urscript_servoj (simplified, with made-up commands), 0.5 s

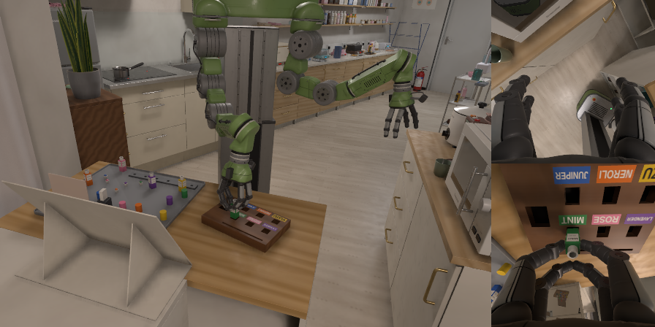R joints -7 6 44 57 127 125 96, 585 -174 86, 13 -14 -98, 70 71 0, 16, tips 18 -16 146, 18 16 146, -18 5 144, -18 -6 143. L joints 45 -17 88 56 66 -154 137, 391 510 253, 15 15 -98, 46 -89 -6, 126, tips 18 74 147, 18 -74 147, -18 -74 147, -18 74 147. Torso joints 800. Base. Camera 1476 -318 672, -88 18 -43, 18 98 4
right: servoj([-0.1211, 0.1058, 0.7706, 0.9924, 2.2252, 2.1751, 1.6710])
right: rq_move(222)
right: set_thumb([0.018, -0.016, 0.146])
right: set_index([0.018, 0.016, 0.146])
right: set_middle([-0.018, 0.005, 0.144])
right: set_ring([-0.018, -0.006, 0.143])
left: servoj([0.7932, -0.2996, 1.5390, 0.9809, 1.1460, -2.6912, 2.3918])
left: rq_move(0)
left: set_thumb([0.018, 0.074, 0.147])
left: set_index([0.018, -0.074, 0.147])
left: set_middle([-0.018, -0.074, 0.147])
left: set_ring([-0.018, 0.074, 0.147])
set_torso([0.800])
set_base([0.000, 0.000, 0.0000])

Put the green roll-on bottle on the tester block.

right: servoj([-0.1212, 0.1148, 0.7097, 0.9962, 2.2710, 2.0993, 1.7224])
right: rq_move(252)
right: set_thumb([0.018, -0.001, 0.140])
right: set_index([0.018, -0.006, 0.136])
right: set_middle([-0.018, -0.011, 0.135])
right: set_ring([-0.018, 0.009, 0.135])
